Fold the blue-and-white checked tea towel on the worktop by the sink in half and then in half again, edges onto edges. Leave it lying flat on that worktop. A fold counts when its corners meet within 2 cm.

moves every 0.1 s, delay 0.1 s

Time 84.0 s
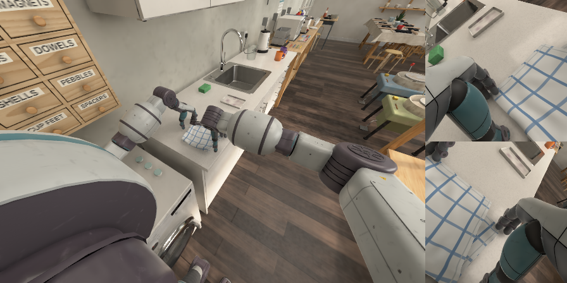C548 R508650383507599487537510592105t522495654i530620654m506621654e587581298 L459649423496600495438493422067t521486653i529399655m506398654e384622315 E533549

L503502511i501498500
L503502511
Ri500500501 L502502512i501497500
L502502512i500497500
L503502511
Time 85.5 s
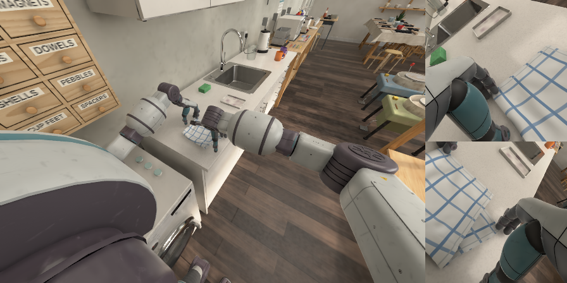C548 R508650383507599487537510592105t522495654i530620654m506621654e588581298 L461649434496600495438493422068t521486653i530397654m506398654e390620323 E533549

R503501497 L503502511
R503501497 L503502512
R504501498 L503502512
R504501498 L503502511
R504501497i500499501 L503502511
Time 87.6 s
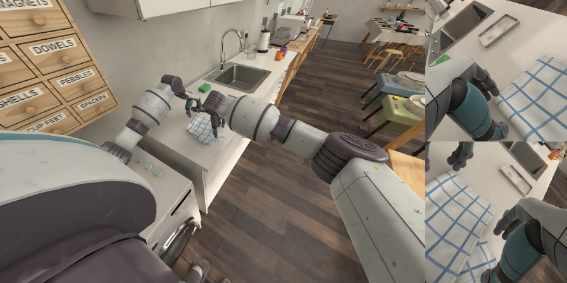C548 R506642402504599490530508595072t522510654i530602655m506604654e580576303 L466642442498600495437495422055t522478653i530403655m506403654e397617331 E533549

R492499539507492506500t500501500i500496500m500498500 L509498496501502496500
R492501537507492506500t501511499i499488499m500493499 L509499497501502495500
R494500533507492505500t500500499i500499500m500499500 L508500497501502496500
R494501525506494504500t500504499i500499500m500498500 L506501498501501497500
R497500516504496503500t500496500i500506500m500502500 L504500498
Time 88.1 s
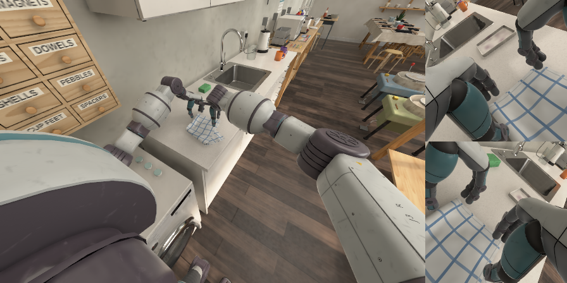C548 R501641421496600500516501599053t522521653i530592654m506597654e572576306 L471641440505600497435501424060t521482653i530402655m506402654e398620329 E533549

Ri500503500 L502500499500500499500
hold
Rt500499500
R500501500
hold
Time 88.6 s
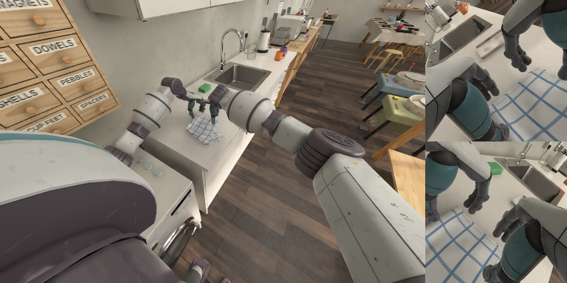C548 R501641426493600503512498599060t522518653i530598654m506598654e571576306 L472641440506600498435502424060t521482653i530402655m506402654e398620329 E533549

hold
R500505501 L500505500
R500513502 L500513499500501499500
R500518503 L500518499
R500516503501501500500 L499517500
R500512502 L500511501
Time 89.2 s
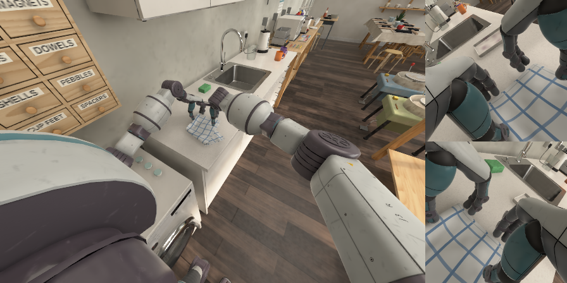C548 R501646426493600503512498599060t522518653i530598654m506598654e569578306 L472646440507600497434503425060t521482653i530402655m506402654e398622327 E533549

R500510500 L500509500
R500507500 L501507499
R500504501 L500505500
R500504501 L500505500
R500505501t500501500 Lt500499500
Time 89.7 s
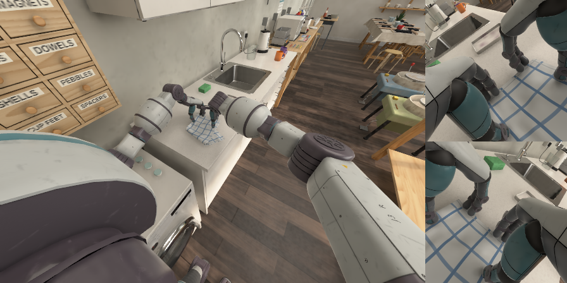C548 R501650427493600504513497599060t522518653i530598654m506598654e568580306 L472649440507600498434503425060t521482653i530402655m506402654e399623327 E533549

Rt500504500i500496500m500497500 Lt500496500i500504500m500504500
Rt500505500i500495500m500496500 Lt500495500i500505500
R499503501i500495500m500496500 Li500505500m500505500
Rt500505500i500495500m500496500 Lt500495500i500505500m500504500
Ri500495500m500496500 L501504501i500505500m500504500
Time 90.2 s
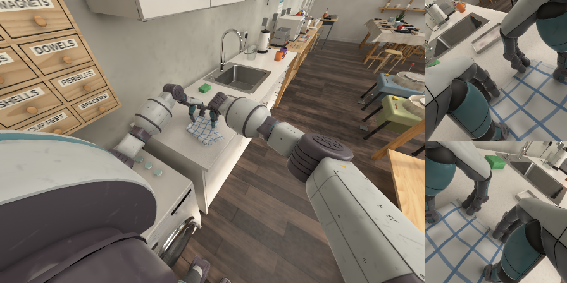C548 R501650427493600503513498599054t521520653i530593655m506595654e567580306 L472649440507600498434503425054t521480653i530406655m506405654e399623327 E533549

Rt500504500i500495500m500496500 Lt500496500i500505500m500504500
Rt500504500i500495500m499496500 Lt500496500i500505500m500504500
Rt500505500i500495500m499496500 L500503501t500495500i500505500m500504501
Ri500495500m500496500 Li500505500m500504501
Rt500505500i500495500m500496500 L500504501t500495500i500506500m500504500
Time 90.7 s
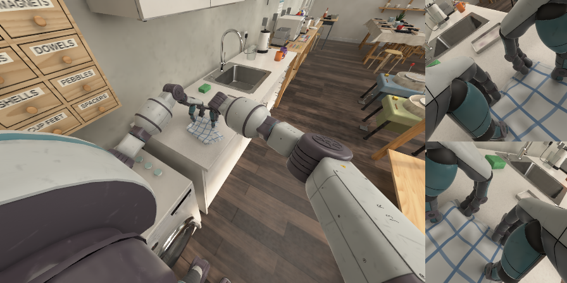C548 R500650427493600503513498599044t521523653i530586655m506589654e567580306 L472649440507600497434503425044t521477653i530414655m506411654e399623327 E533549

Rt500505500i500495500m500496500 Lt500495500i500506500m500505500
Rt500505500i500495500m500496500 Lt500495500i500506500m500505500
Rt500505500i500495500m500496500 Lt500495500i500506500m500504500
Rt500505500i500495500m500496500 Lt500495500i500506500m500504500
Rt500505500i500495500m500496500 Lt500495500i500506500m500504501
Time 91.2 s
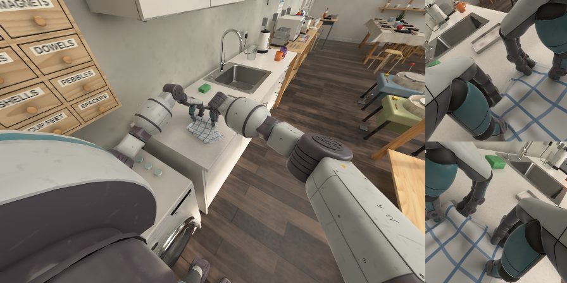C548 R500650427493600503513498599032t521528653i530578655m506583654e567580306 L472649440507600498434503425030t521471653i530423655m506419654e399623327 E533549

Rt500506500i500495500m500496501 Lt500494500i500506500m500504501
Rt500506500i500495500m500496501 Lt500494500i500506500m500504501
R501504501t500506500i500495500m500495500 Lt500494500i500507500m500505500
Rt500506500i500495500m500494500 Lt500494500i500507500m500505500
Rt500506500i500494500m500494500 Lt500494500i500507499m500505500
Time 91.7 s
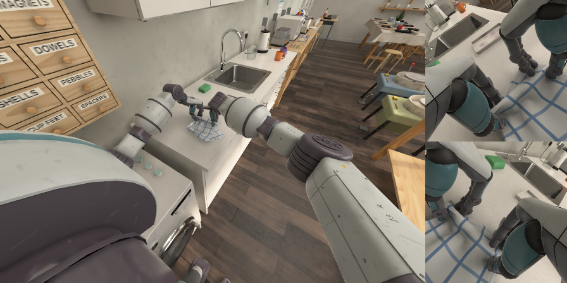C548 R500650427493600503513498599018t521535653i530571655m506576655e567580306 L472649440507600498434503425015t521464653i530432655m506426654e399623327 E533549

Rt500506500i500494500m500495500 Lt500494500i500506499m500504501
R500503502t500506500i500494500m500494500 Lt500494500m500504500
Rt500506500i500495499m500494500 Lt500493499m500505500
Rt500506500m500494500 Lt500497499m500505500
R501504501t500507499m500494499
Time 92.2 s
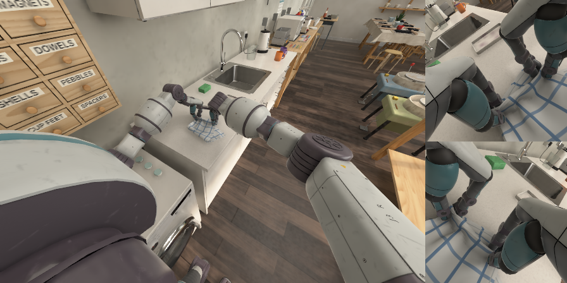C548 R500650427493600504513497599003t521542654i530562655m506567655e567580306 L472649440507600498434503425002t521458654i530438655m506433654e399623327 E533549

Rt501510497i500495498m500497498 Lm500505500
R501504501t502522493i499487495m501494497 Lt500489497i500506498m500501499
Rt503533487i498479491m501491495 Lt502477493i499513495m500504497
Rt504536485i498478490m501491496 Lt503466487i498521490m500507495
Lt504464485i498522489m501509495
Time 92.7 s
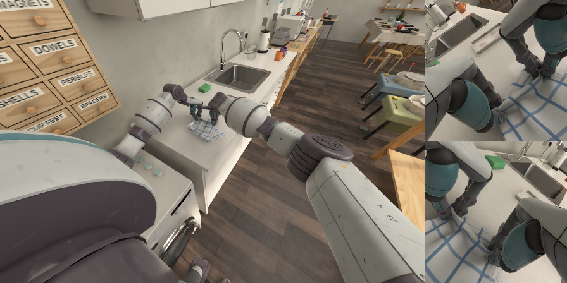C548 R500650427493600504513497599000t522544654i530561654m506560653e567580306 L472649440507600498434503425000t522458654i530439654m506437654e399623327 E533549

Lm501508496
R500503501t504535485
L501504500
R500504501
hold
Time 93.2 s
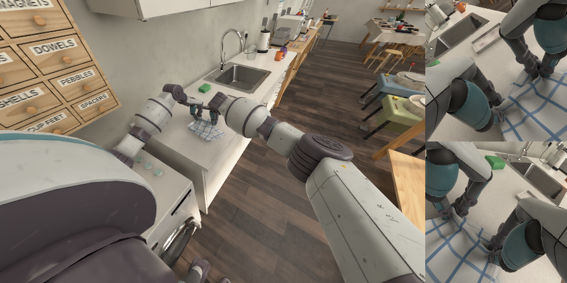C548 R500650427493600504513497599000t521544654i531561654m507559653e567580306 L472649440507600498434503425000t522456653i531438655m506438653e399623327 E533549

R499504501 L501505500
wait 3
R499504501 L501505500
hold
L502505500
R499504502
hold
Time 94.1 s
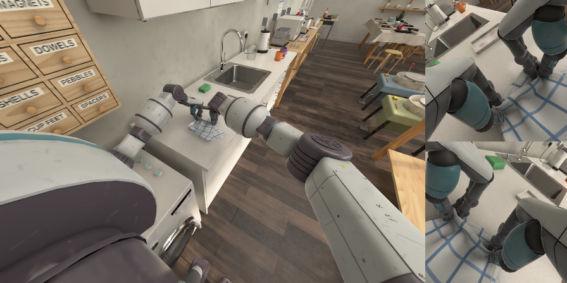C548 R500650428493600504513497599000t521545654i531561654m507559653e567580306 L473650440507600498434503425000t522456653i531438655m506438653e399623327 E533549

R498503501 L501504500
hold
R499504501
L501504500
R499503501
hold
R498504501 L502505500
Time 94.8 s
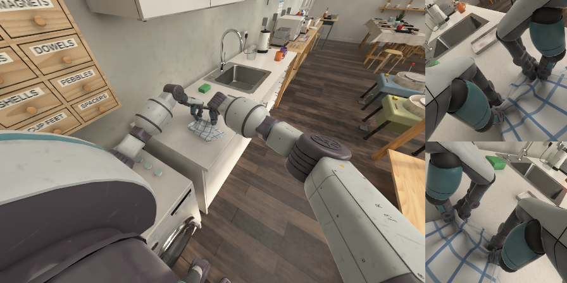C548 R500650428493600504513497599000t521545654i531561654m507559653e566580306 L473649440507600498434503425000t522456653i531438655m506438653e399623327 E533549

hold
hold
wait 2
R500500501 L500501501
R500496501 L500496500
R499487498 L499487498
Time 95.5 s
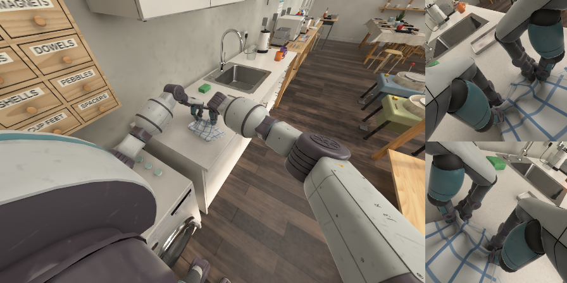C548 R499650428493600504513497599000t521545654i531561654m507559653e566580307 L473649439507600498434503425000t522456653i531438655m506438653e399623327 E533549

R498478495 L498478495
R498472492 L496473493
R499476491 L496476493
R500486495 L497486496
R500496499
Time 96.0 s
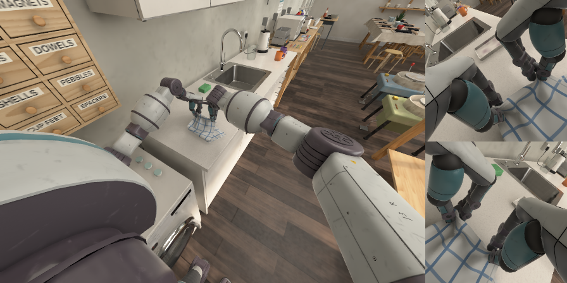C548 R499640425494600504513496599000t521545654i531561654m507559653e571575307 L472639437507600498434503425000t522456653i531438655m506438653e396620327 E533549

hold
hold
hold
hold
hold
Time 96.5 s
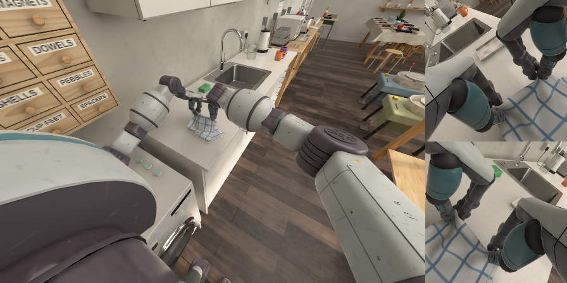C548 R499638425494600504513497599000t521545654i531561654m507559653e571574306 L472638437507600498434503425000t522456653i531438655m506438653e395620327 E533549

hold
R500501500 L500501500
R499495495 L500495495
R499488488501500499500 L499488488501500500500
R499480481502500499500 L499480482503500499500
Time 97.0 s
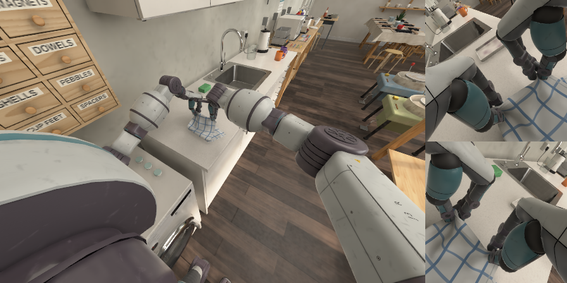C548 R498638424493600504513497599000t521545654i531561654m507559653e572574306 L472637436507600497434503425000t522456653i531438655m506438653e395620327 E533549

R499476476503500499500 L499476477503501499500
R499472473503501498500e522493493 L499472474503501499500
R498470471503501498500 L498470471503501499500
R498469469503501498500 L498469470503501499500e486500488
R499468469503500498500 L498468469503501499500e488500489
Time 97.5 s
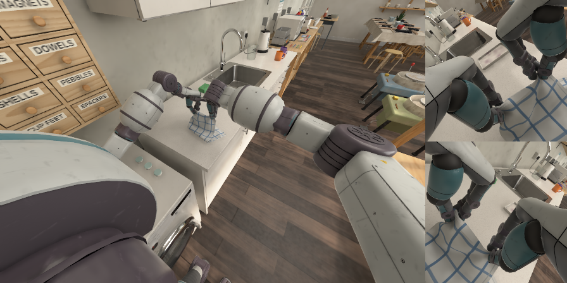C548 R498625412496599510514491599000t521545654i531561654m507559653e583570303 L471625425509600504434509426000t522456653i531438655m506438653e388619322 E533549

R498468468502500498500 L499468469503501499500
R498468468502501498500 L499467469503501499500
R498468468503501498500 L499468469503501499500
R497469468503501498500 L498469469503501499500
R497468468502501498500 L497469469503501499500
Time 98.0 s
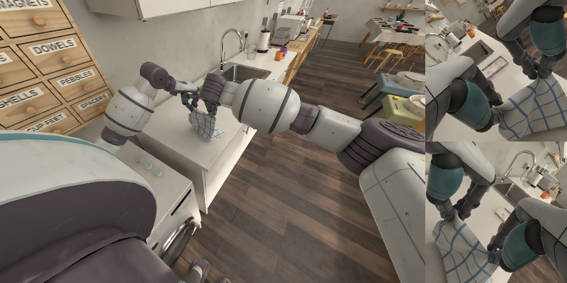C548 R497609397499599516514484598000t521545654i531561654m507559653e592563301 L471608409511599510433515427000t522456653i531438655m506438653e381619316 E533549

R496468468502501498500e508487498 L496468470503501499500
R495469468503501498500 L495468469503501499500
R494469468503501498500 L495468469503501499500e495499495
R494468470503501498500 L494468471503501499500e496499497
R494468472503501498500 L494468474503501499500
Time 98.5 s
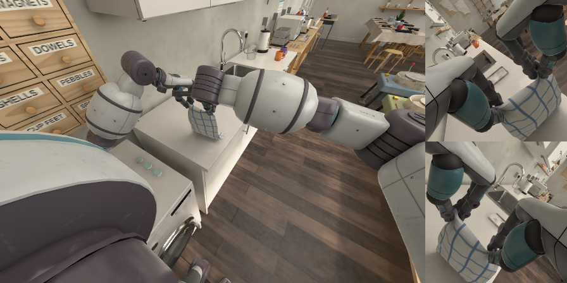C548 R495593381502597523515477596000t521545654i531561654m507559653e597556299 L469592393513598517432521430000t522456653i531438655m506438653e377618312 E533549

R495471478502500498500 L495470479502500499500
R495472483501500498500e499471503 L496472484502500500500
R496477489e499465502 L497478490501501500500
R497483493500501499500e499472501 L498483493t504466486
R499491496e500487500 L499491497
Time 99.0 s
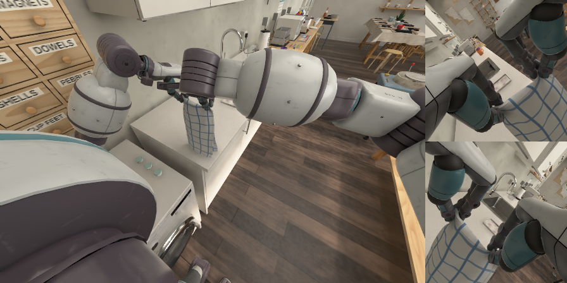C548 R492578370504596527515473595000t521545654i531561654m507559653e597543300 L466577383514596522432526431000t522456653i531438655m506438653e375615314 E533549

R500498498500500500500e500497500 L499497499500500500500
R501500500 Lm500508496
hold
hold
L500500500
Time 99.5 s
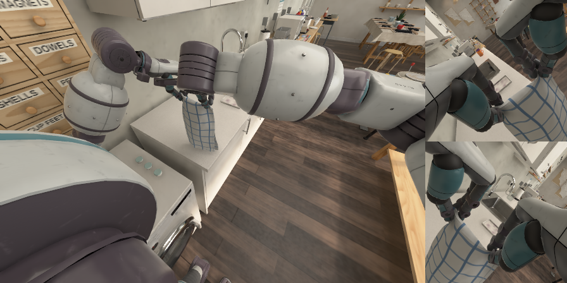C548 R492576369505596527516473595000t521545654i531561654m507559653e597540300 L466575383515596522432526432000t522456653i531438655m506439653e375614315 E533549

hold
hold
hold
hold
hold
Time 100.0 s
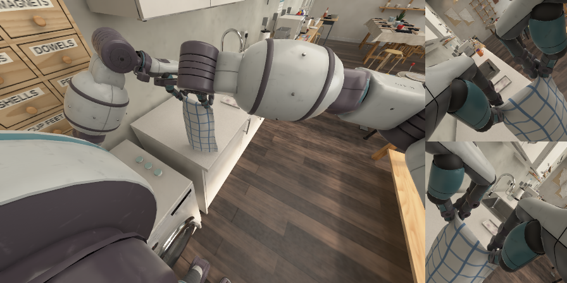C548 R492576369505596527516473595000t521545654i531561654m507559653e597540300 L466575383515596522432526432000t522456653i531438655m505439652e375614315 E533549

hold
hold
hold
hold
hold
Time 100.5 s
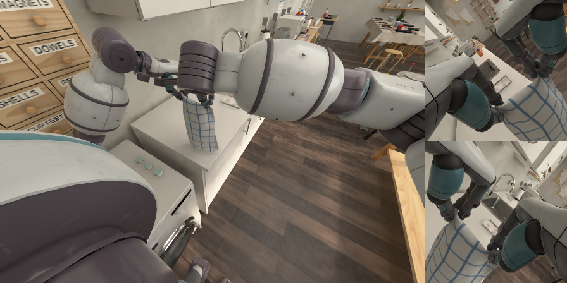C548 R492576369505596527516473595000t521545654i531561654m507559653e597540300 L466575383515596522432526432000t522456653i531438655m505439652e375614315 E533549

hold
hold
hold
hold
hold
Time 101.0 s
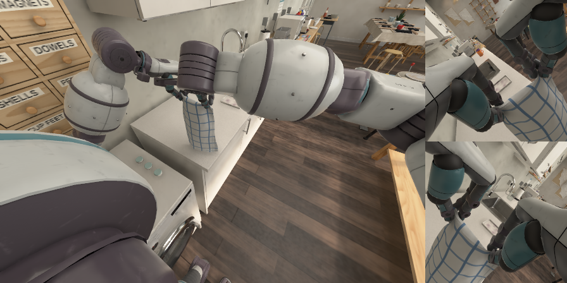C548 R492576369505596527516473595000t521545654i531561654m507559653e597540300 L466575383515596522432526432000t522456653i531438655m505439652e375614315 E533549

hold
hold
hold
hold
hold
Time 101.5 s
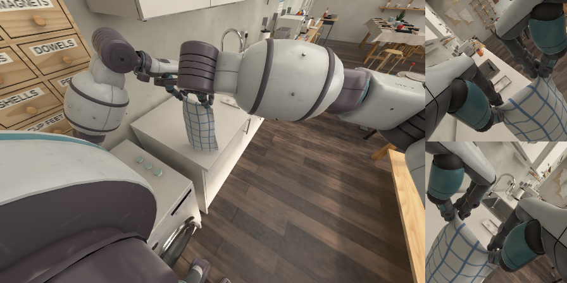C548 R492576369505596527516473595000t521545654i531561654m507559653e597540300 L466575383515596522432526432000t522456653i531438655m505439652e375614315 E533549

hold
hold
hold
hold
hold
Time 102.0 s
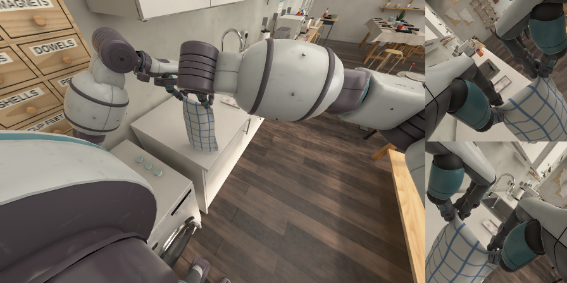C548 R492576369505596527516473595000t521545654i531561654m507559653e597540300 L466575383515596522432526432000t522456653i531438655m505439652e375614315 E533549

hold
hold
R503506507 L503506507
R506512515 L507512514
R511518523 L511517522
R513519528 L513519527
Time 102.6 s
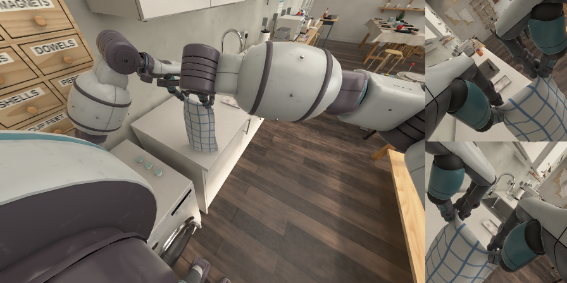C548 R493578372505596527516473595000t521545654i531561654m507559653e598541300 L468578385515597522432526432000t522456653i531438655m505439652e375614315 E533549

R514519530 L514520530
R514519530 L514520530
R514518530e503513498 L514518530
R514518530e502514499 L514518530
R514519530e501513499 L514518530
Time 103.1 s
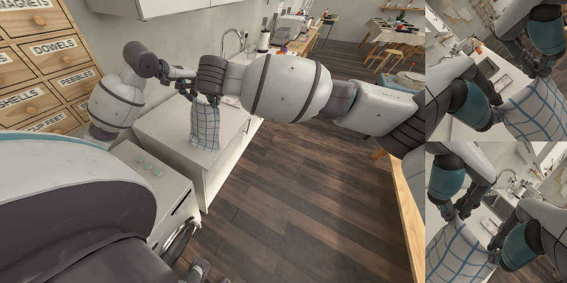C548 R500588386505596526515473595000t521545654i531561654m507559653e599546299 L474587400514597521432525432000t522456653i531438655m505439652e379614319 E533549

R515518531e500511499 L514519531
R514517531 L514518531
R514518530 L515519530
R513520529 L514520529e518507509
R513521529 L514521529e519508508
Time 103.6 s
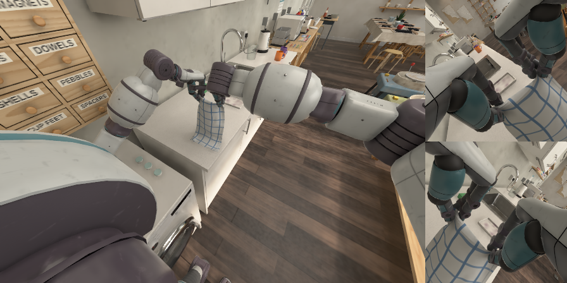C548 R507597402505596526516473595000t521545654i531561654m507559653e598551299 L481596415514597521432525432000t522456653i531438655m505439652e385615325 E533549

R513522528 L514522528e518508507
R512521527 L512521527
R510519522 L510519522
R507515517 L508516516
R504507509 L504508509
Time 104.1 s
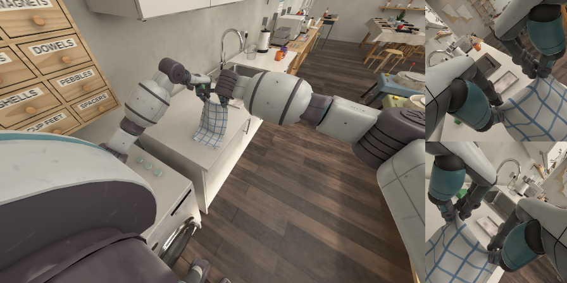C548 R514608415505596526516474595000t521545654i531561654m507559653e595556300 L488607429515597521432525432000t522456653i531438655m505439652e394617329 E533549

R501503503
hold
hold
hold
hold
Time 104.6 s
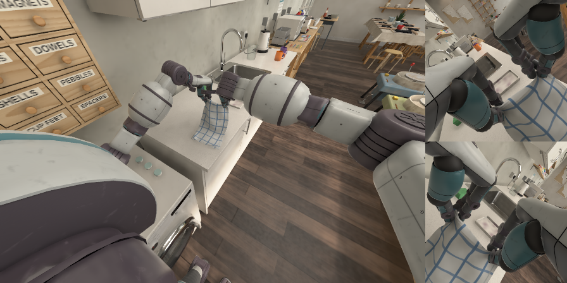C548 R515610418505596527515473595000t521545654i531561654m507559653e594557301 L489609431515596522432526432000t522456653i531438655m505439652e396618329 E533549

hold
hold
R503505506501500500500 L503505506501500500500
R506512513502500499500 L507512513502500499500
R509520520503500499500 L510519520503500499500
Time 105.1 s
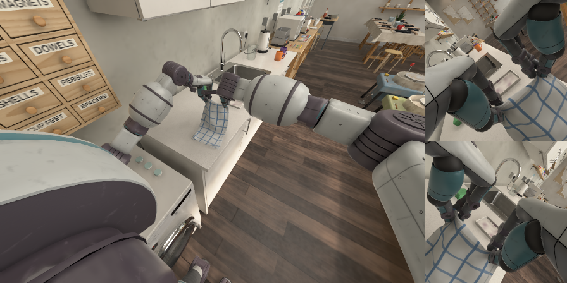C548 R516611420505596528515472595000t521545654i531561654m507559653e594558301 L490610433515596523432527432000t522456653i531438655m505439652e396618330 E533549

R511522524504500499500 L511522523503500499500
R512523525504500499500 L511523525504500498500
R512523524504500498500 L512524524505500498500
R511524524505500498500 L512525523505500498500
R511524524505500498500 L511524524505500498500
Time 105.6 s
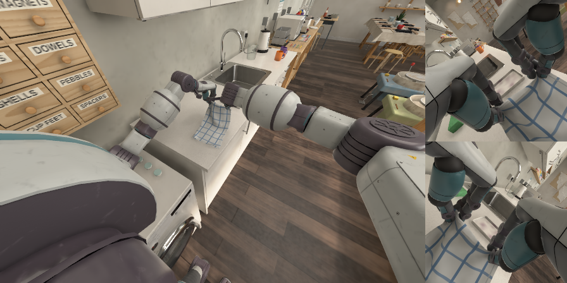C548 R521623431508594533514467593000t521545654i531561654m507559653e589563302 L495622444517594528432532434000t522456653i531438655m505439652e403622330 E533549

R512526524505500498500 L511526524505500497500
R510526522505500498500 L510526522505499498500
R509522518505500498500 L508523517504499498500
R506517512 L506516512504500499500
R503509506 L504509506
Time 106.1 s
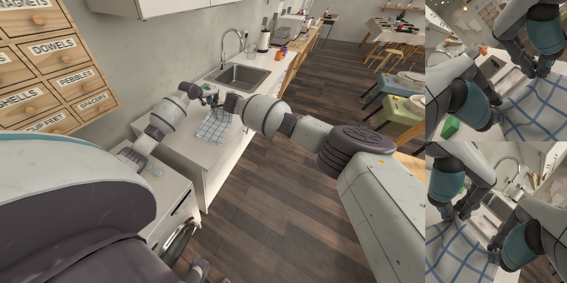C548 R526635442511591539513460591000t521545654i531561654m507559653e582571303 L500634455521592534434539436000t522456653i531438655m505439652e411625330 E533549

R501504502
hold
hold
R500500500501500500500
R500501500 L499501500
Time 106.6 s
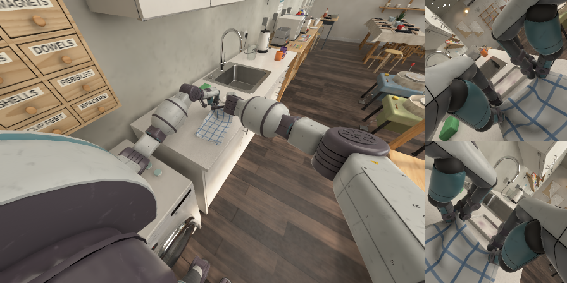C548 R527636443511591540513459590000t521545654i531561654m507559653e580572304 L501635457521591535434540436000t522456653i531438655m505439652e412626331 E533549

R499506498 L498506498
R498512495e499502500 L497512495
R496515492e500497501 L496515492
R495513491e501492502 L496514490
R495514490e500490503 L496514490
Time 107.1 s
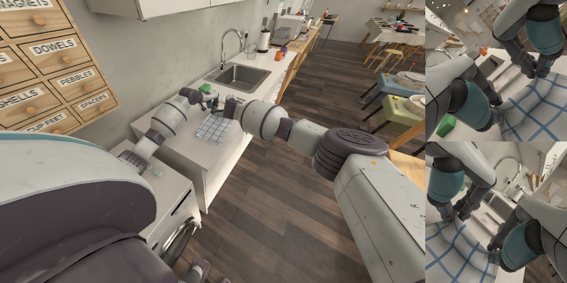C548 R526641441511591541513458590000t521545654i531561654m507559653e581573303 L500640454521591536434540436000t522456653i531438655m505439652e411628328 E533549

R496515491e498491503 L496516491
R498515495e496492504 L497516495
R499515498e494495504 L499515498
R499511499 L500512499
hold
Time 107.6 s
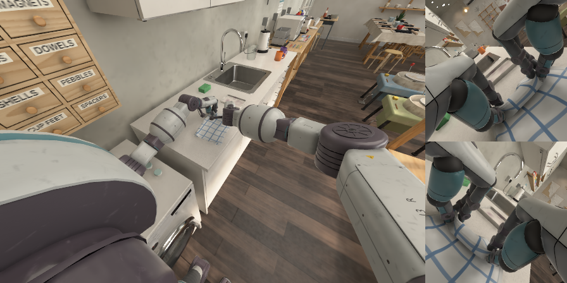C548 R525649438511591541513458590000t521545654i531561654m507559653e580569305 L499648451521591535434540436000t522456653i531438655m505439652e409630324 E533549

hold
hold
hold
R502499506494500502500e496501502 L503500506495500502500
R505499512489500505500e491502503 L505499512490500504500
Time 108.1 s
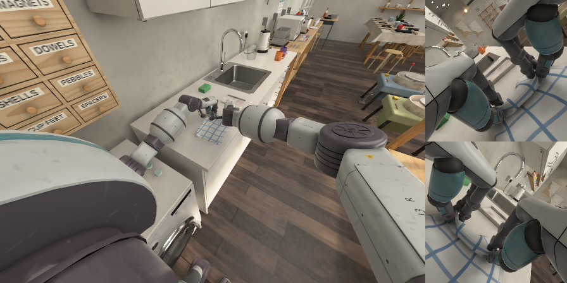C548 R524649438511591540513459590000t521545654i531561654m507559653e579569305 L499648451521591535434539436000t522456653i531438655m505439652e409631324 E533549

R508498517487500506500e486503504 L507499517487500506500
R508500517487500506500e482506505 L507499518486500507500
R506501515488500506500e479509505 L507500516488500506500
R506501512491500505500e478510504 L505500513490500505500i497523489
R504501508495500503500t503526490i498487494m500499498e484507502 L504500508t502475490i498515493m501502498
